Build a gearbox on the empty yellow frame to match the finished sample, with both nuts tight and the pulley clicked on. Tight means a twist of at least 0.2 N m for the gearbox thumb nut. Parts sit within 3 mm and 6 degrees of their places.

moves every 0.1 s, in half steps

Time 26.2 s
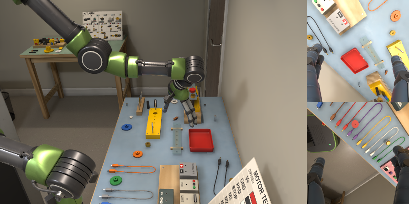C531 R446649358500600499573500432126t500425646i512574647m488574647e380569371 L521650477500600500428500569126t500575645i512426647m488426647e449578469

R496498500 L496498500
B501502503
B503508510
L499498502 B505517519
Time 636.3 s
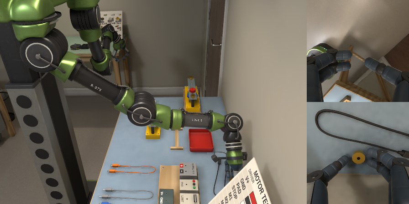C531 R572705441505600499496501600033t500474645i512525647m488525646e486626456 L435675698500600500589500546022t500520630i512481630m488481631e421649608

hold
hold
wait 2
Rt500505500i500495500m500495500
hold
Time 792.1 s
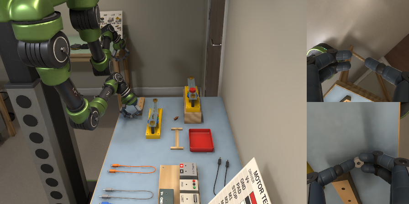C531 R461708565500600500402500521008t500486629i512510631m488512631e422654485 L435675698500600500589500546022t500520630i512481630m488481631e421649608

R499486497
hold
hold
R500498500
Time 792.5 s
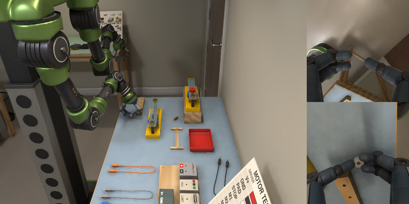C531 R461706565500600500402500521008t500486629i512510631m488512631e422654485 L435675698500600500589500546022t500520630i512481630m488481631e421649608

hold
hold
hold
R499494497
R502488496501498503500
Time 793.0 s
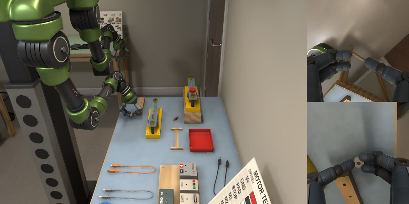C531 R461706565500600500402500521008t500486629i512510631m488512631e422654486 L435675698500600500589500546022t500520630i512481630m488481631e421649608

R505478494
R507472494
R507470494500498500500
R506468492
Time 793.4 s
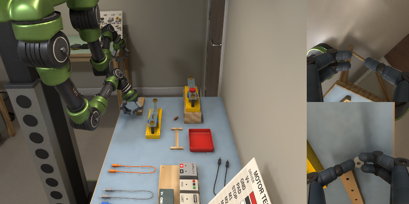C531 R462701565499600501402499520008t500486629i512510631m488512631e422654485 L435675698500600500589500546022t500520630i512481630m488481631e421649608

R509468491499496502500
R509468491
R511468490
R512468488499498502500
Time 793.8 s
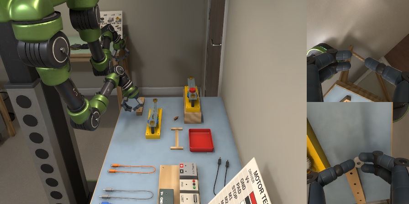C531 R464696563498600500402498518008t500486628i512510631m488512631e423654485 L435675698500600500589500546022t500520630i512481630m488481631e421649608

R513470486
R513472486499496502500t500502499
R515474485
R516474483502496501500
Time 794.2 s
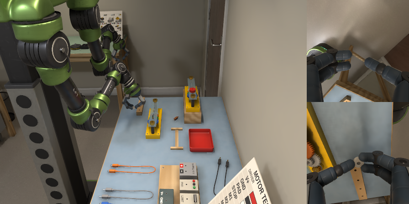C531 R467691561497600500401497516008t500486629i512510630m488512631e424654484 L435675698500600500589500546022t500520630i512481630m488481631e421649608

R516476483
R517476481500496500500
R517478481499498502500
R518478480499498502500
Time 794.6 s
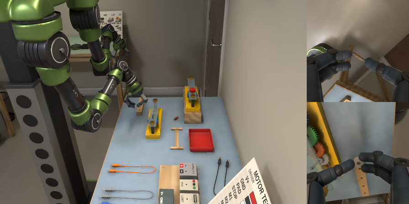C531 R470687558496600500401496515008t500486629i512510630m488512631e425655483 L435675698500600500589500546022t500520630i512481630m488481631e421649608

R518480480499498502500
R518480480
R521482479500496500500
R521484479
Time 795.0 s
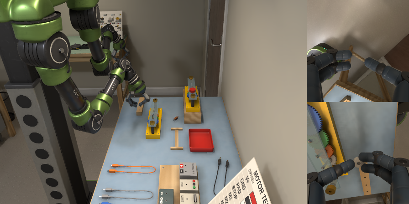C531 R473684555496600500401496513008t500486629i512510630m488512631e426655482 L435675698500600500589500546022t500520630i512481630m488481631e421649608

R521488477499498502500
R520490474499498502500
R520492474
R520494474
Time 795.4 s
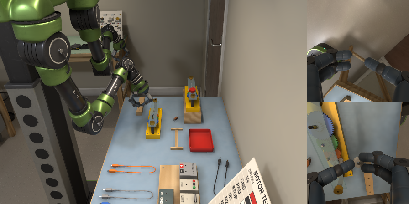C531 R477682550495600500401495512008t500486629i512510630m488512631e427655480 L435675698500600500589500546022t500520630i512481630m488481631e421649608

R520496474
R520498474501498503500
R523496473
R523496473
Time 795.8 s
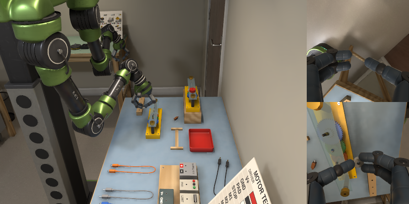C531 R481682546494600500401494511008t500486629i512510630m488512631e427656478 L435675698500600500589500546022t500520630i512481630m488481631e421649608

R523498473
R521498472
R521498472499500502500
R520498474499498502500
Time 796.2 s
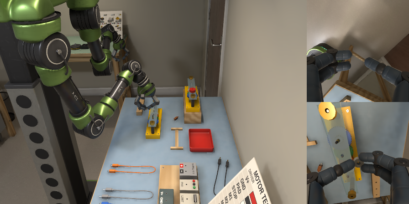C531 R485682542493600500401493511008t500486629i512510630m488512631e428656476 L435675698500600500589500546022t500520630i512481630m488481631e421649608

R520498474
R520500474
R521498472
R521498472
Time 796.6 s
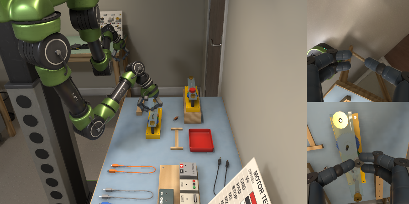C531 R489682538492600500401492510008t500486629i512510630m488512631e429656474 L435675698500600500589500546022t500520630i512481630m488481631e421649608

R520498474500498500500
R520502476
R513506480
R509512484
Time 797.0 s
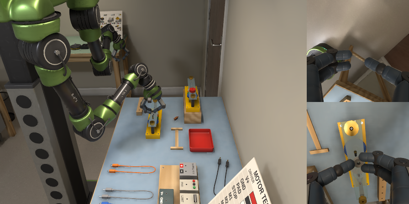C531 R492682534492600500401492509008t500486629i512510630m488512631e429657473 L435675698500600500589500546022t500520630i512481630m488481631e421649608

R504512491
R502512496
hold
hold
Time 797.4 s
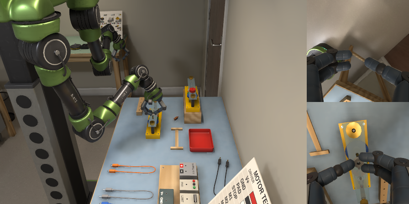C531 R493684533492600499401492509008t500486629i512510630m488512631e429657472 L435675698500600500589500546022t500520630i512481630m488481631e421649608

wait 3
R497502497
hold
R499504497
hold
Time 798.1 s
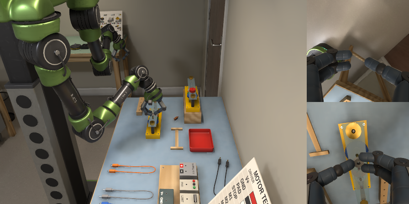C531 R493685533492600499401492509008t500486629i512510630m488512631e428657472 L435675698500600500589500546022t500520630i512481630m488481631e421649608

hold
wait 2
R499500497
R499502497t500502500i500497498m500496498
R499504497
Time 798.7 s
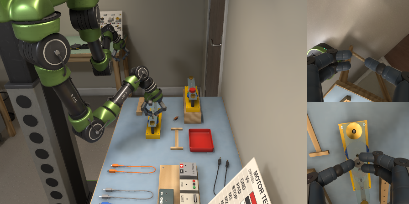C531 R493685533492600499401492509008t500486629i512510630m488512630e428657472 L435675698500600500589500546022t500520630i512481630m488481631e421649608

R497506497
R497506497
R499508497
R498508499
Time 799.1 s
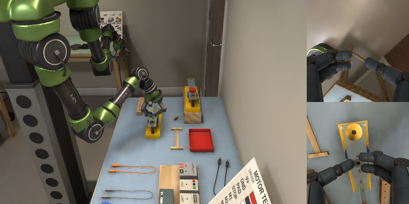C531 R493687533492600499401492509008t500486629i512510630m488512630e428657471 L435675698500600500589500546022t500520630i512481630m488481631e421649608

R498506499
R498504499
hold
hold
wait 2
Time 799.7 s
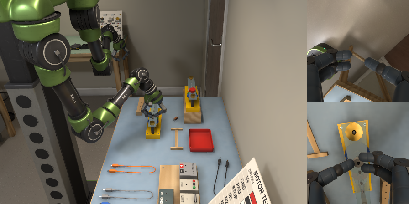C531 R493688533492600499401492509008t500486629i512510630m488512630e428657471 L435675698500600500589500546022t500520630i512481630m488481631e421649608

R499500497
R499502497
hold
R498502499
R498504499
